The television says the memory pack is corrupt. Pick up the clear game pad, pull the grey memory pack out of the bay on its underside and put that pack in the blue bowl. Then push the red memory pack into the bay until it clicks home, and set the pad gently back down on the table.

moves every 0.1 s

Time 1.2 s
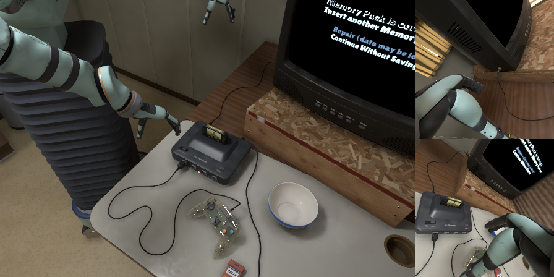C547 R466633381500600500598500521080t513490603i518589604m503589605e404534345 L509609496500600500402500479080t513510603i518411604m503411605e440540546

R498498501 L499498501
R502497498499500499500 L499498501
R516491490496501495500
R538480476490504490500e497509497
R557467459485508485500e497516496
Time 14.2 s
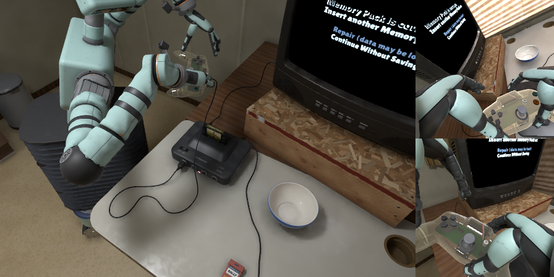C547 R490627434496569572599512495064t513502605i517579606m503579605e427625348 L493609446488598482401488505080t513510603i518411604m503411605e447583522

R498497502
hold
R499498501500500500500
hold
hold
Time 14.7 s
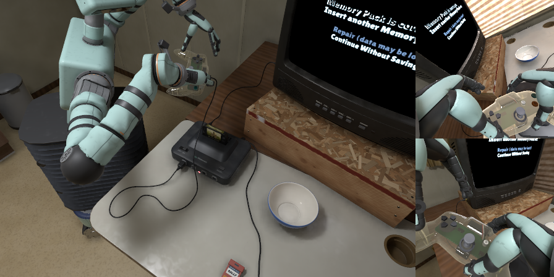C547 R490627434495568573599512495064t513502605i517579606m503579605e427624348 L493609446488598482401488504080t513510603i518411604m503411605e447583522

R498497500
L497498501
L496497501
hold
hold
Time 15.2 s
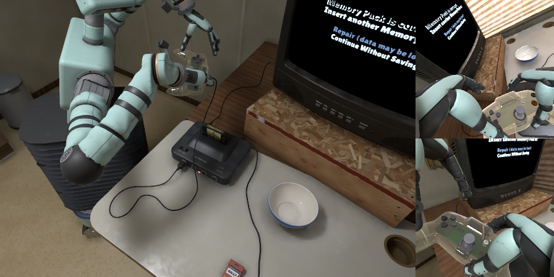C547 R490627434495568573599512495064t513502605i517579606m503579605e427625348 L493609446488598482401488505080t513510603i518411604m503411605e447582522

hold
L498504500t500499500
L497510499t500492502i500505501m500503500
L497517498499501501500t500498501i500502501m500502500
L496522497m500502500
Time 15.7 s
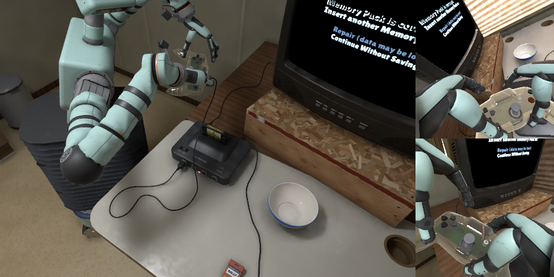C547 R490627434495568573599512495064t513502605i517579606m503579605e427625348 L492615444487597481401488505080t513506604i518414605m503412605e449584523

L497521497
L497517497499501500500
L497511498
L497505500500500500500
hold
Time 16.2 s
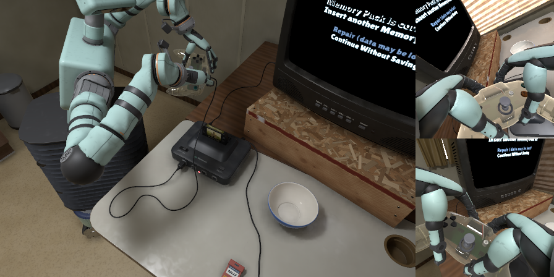C547 R490627434495568573599512495064t513502605i517579606m503579605e427625348 L491622443487597481401488506080t513508604i518413605m503413605e451587524

L498499501
Lt500496500i500503500m500503500
Lt500490500i500508500m500508500
Lt500487500i500512500m500512500
Lt500489500i500512500m500512500
Lt500498500i500501500m500499500
Lt500486501i500508501m500502500
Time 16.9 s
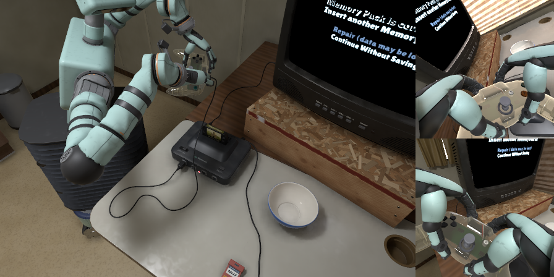C547 R490627434495568573599512495064t513502605i517579606m503579605e427625348 L491622443486597481401487506066t513500604i518421605m503421605e451587524

Lt501472499i499516501m500507500
Lt502463495i499524500m500512499
hold
Lt503464494i499525499m500513499
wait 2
R498498501t501518500i500490501m500493500
Rt499500500i500499500m500499500
Rt500499500i500501500m500501500
Rt500499500i500501500m500502500
Rt500499500i500502500m500502500
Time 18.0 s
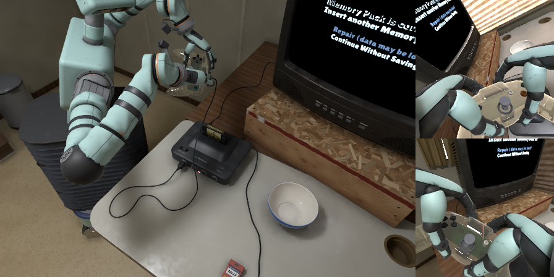C547 R490627434495568573599512495069t512499605i517581605m503581605e427625348 L491622443486597481401487506064t513498605i517421605m503421605e451587524

Rt500498500i500502500m500502500 L499498501
Rt501497500i500502500m500503500
Rm500502500
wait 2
R499496499t500495499i500503499m500505500
R499492495i500504498
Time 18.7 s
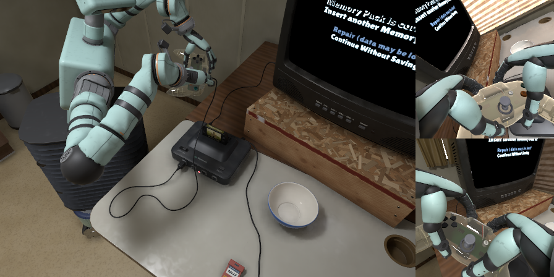C547 R490627434495568573599512495076t513495605i517585605m503584605e427625348 L491623443487597481401487506064t513498605i517421605m503421605e451587524

R499486489499501500500t500495499i500505499m501504500
R499480483i500502500 L499497501501501499500
R500479481500503501500 L499497501502502497500
R502483484501505502500 L500497500504505495500
R503490489503506502500 L501496501507507492500
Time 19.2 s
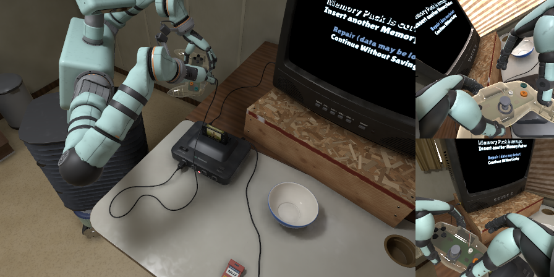C547 R491618425497568574599514491080t513490604i517589604m504588605e426625348 L492622443490598485401491510064t513498605i517421605m503421605e451587524

R504496493503507502500 L501496501509509490500
R505499495504508502500 L501496500510510489500
R505499496504508502500 L501496500511510489500
R505500496504508503500 L501496501511511488500
R505500496504509503500 L501496501511511488500
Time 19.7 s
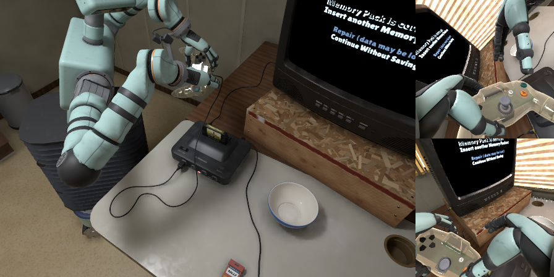C547 R495618421505562578596520478080t513490604i517589604m504588605e425626348 L494621443510599505405508529064t513498605i517421605m503421605e450586521

R505500496504509502500 L502496501510510489500
R505499496504508502500 L502496501510510489500
R505499496504508503500 L501497501511511488500
R505500496504508503500 L501497501511511488500t501464494i500525499
R505500496505508502500 L501497501510510489500
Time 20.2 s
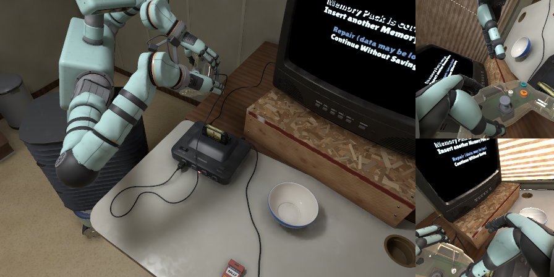C547 R499619419515556581590527465080t513490604i517589604m504588605e424626347 L497620444534592521416520550064t513498605i517421605m503421605e450586521

R504500497505508502500 L501498501510510489500
R503501498505507502500t500508501i500495501m500495500 L500499502511511489500
R502503499507505502500i500489501m500489500 L500499503511511489500
R502505500508504501500i500489501m500489500 L499500502510510488500
R501506502508503501500t500505500i501496500m500496500 L499501502510510488500
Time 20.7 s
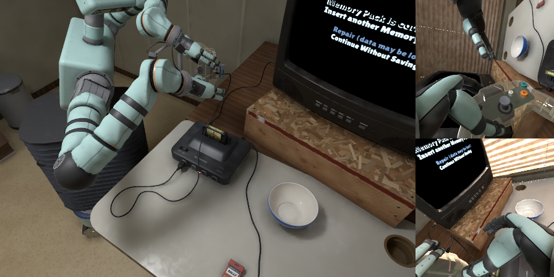C547 R502621418523546586584535459068t513498605i517579606m504579605e423629347 L498621445558576529433524570064t513498605i518421605m503421605e451587523

R500506502509503501500t500504500i501498500m500497500 L499502503511511489500
R500506502510503501500t500508501i500496500m500498500 L499502503511510489500
R501507502510502501500t500501500i500499500m500498500 L498502503511510489500
R501507502509502500500t500508500i500496500m500498499 L498502503511511489500e502501507
R500506502509502500500t500498500i500501500m500500499 L499502504510511488500
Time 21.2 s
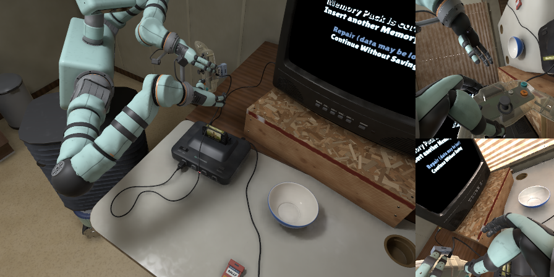C547 R503625418526530592581544462059t513504605i518576606m504576605e420634346 L499622446578555528455520587064t513498605i518421605m503421605e452588527

R500506502509502501500m500501500 L499502504510510488500
R501507502509503501500t500496500 L499503504511510489500
R501507502509503501500 L500503504511510489500
R500507502509502501500 L499503503511510489500
R500507503509502501500 L499502504511511488500
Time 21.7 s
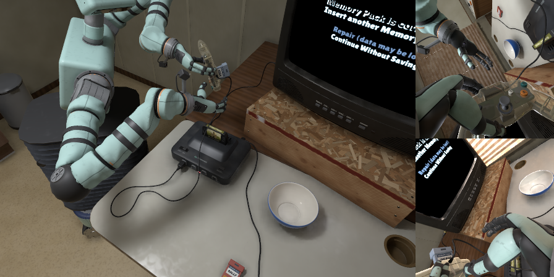C547 R504629419530514594579552467062t513502605i518576606m504577605e417639345 L500624447593531520477508597064t513498605i518421605m503421605e454589532

R500506503509502500500 L500502504511511488500
R501505504509501500500 L500503505511510489500
R502504504509499499500 L500503506510510489500e501502510
R502503505509498498500 L501504507510510488500
R503502507508497497500 L502505508511510488500
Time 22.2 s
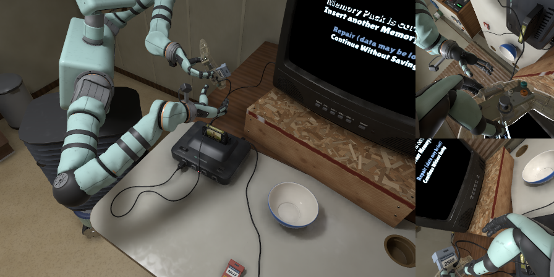C547 R506632421530497595579556477062t513502605i518576606m504577605e416645346 L501626449600506504497491600064t513498605i518421605m503421605e455591539

R503501508507497496500 L502505508511511489500
R503501508507496496500 L502505508511511489500
R503500508508496496500 L501505509511510489500
R504500508508496496500 L502505509510510489500e500503513
R504501508508496496500 L502505508510510488500e500503513
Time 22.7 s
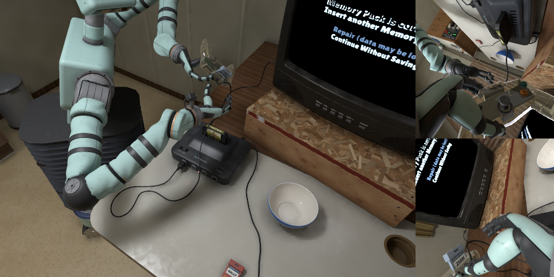C547 R509633425522481596585553491062t513502605i518576606m504577605e420652347 L503629453597486482513469594064t513498605i518421605m503421605e455593547

R503501508508496496500 L502505508511510488500e500504513
R503501508508496496500 L503504508511511489500e499503514
R504500508507496496500 L503503508510510489500
R503500508507497497500 L502503508510509489500
R501500506505498498500 L501502506507507492500
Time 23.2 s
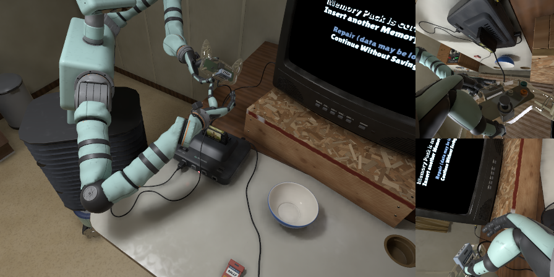C547 R511634429514465593588547504062t513502605i518576606m504577605e425665352 L504632456587472460521448582064t513498605i518421605m503421605e454594554

R499499503502499499500 L500500503503503497500
hold
hold
hold
R500499502501499499500 L499499502501502498500
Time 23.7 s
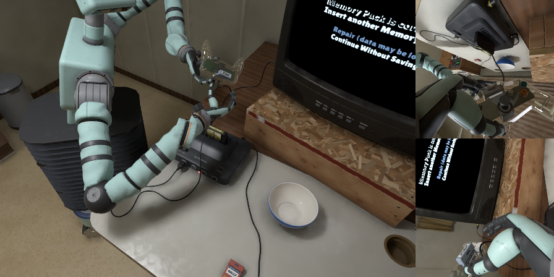C547 R511634430513464592589546506062t513502605i518576606m504577605e425667353 L505632456585471457522445580064t513498605i518421605m503421605e454595555

R500499503502499499500 L499499503503503497500
L500499502
L499498501500500498500
L498498501500500499500
R499498501
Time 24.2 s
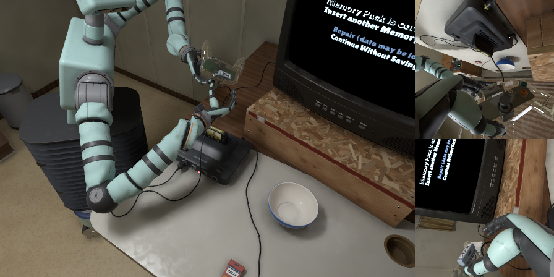C547 R511634430511462592589545508062t513502605i518576606m504577605e426669354 L505633457583469454522442578064t513498605i518421605m503421605e455595556

hold
R499497501
R502492502
R506487505500499500500i500499500m500497500
R507485513500499501500t500502500m500499500
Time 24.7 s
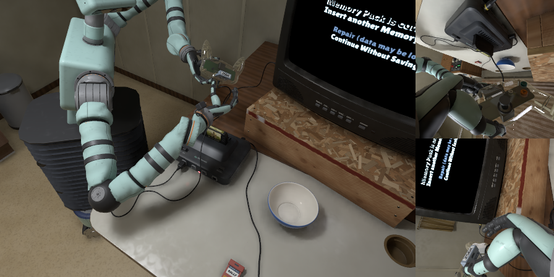C547 R513632431511462592589545509062t513502605i518576606m504577605e429666354 L505633457583470454522442578064t513498605i518421605m503421605e454595556

R506485520t500513500i500492500m500495500
R501491523t500502500i500499500m500499500e517473497
R497497522t500510500i500493500m500495500e512475497
R494503518t500495499i500503500m500501500e508488500 L498497500
R492506515e506509505
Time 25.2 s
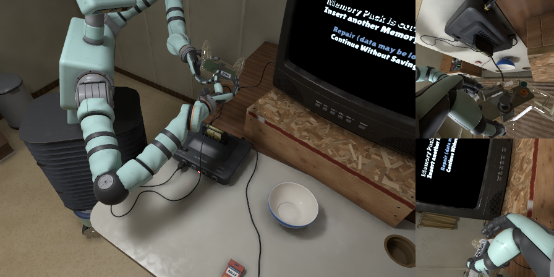C547 R514630442511462592588546509049t513510605i518571606m504572605e436654352 L505633457583470454522442578064t513498605i518421605m503421605e454595556

R493505510e504517506
R495503506e503512504
R497501503e502505502 L499498501
Re502501501
hold
